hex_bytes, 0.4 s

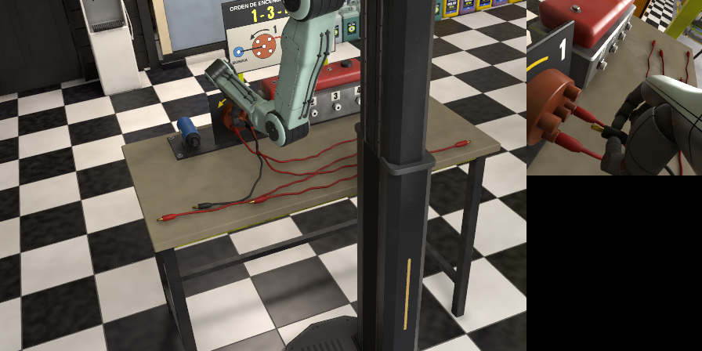R -140 956 1750, -21 97 11, 93 17 32, 3, tips 22 39 128, 25 69 131, 8 53 77, -13 51 67. Base. Camera 1074, -5 55 83, 100 9 0

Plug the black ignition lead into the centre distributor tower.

8E28048E67FD7FE7EAFFF800800800800800800800800800800800800800800800
